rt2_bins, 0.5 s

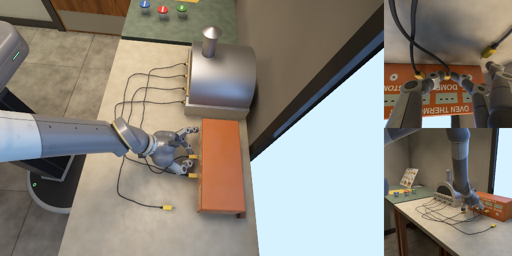R 715 -45 51, 68 18 -72, -19 98 6, 9, tips 0 -19 175, 30 95 177, 0 14 177, -30 95 177. Camera 699 -285 738, 1 46 -89, 99 15 9

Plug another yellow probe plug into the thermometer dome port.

0 132 128 128 128 128 128 255 128 133 126 128 128 128 128 121 124 128 128 128
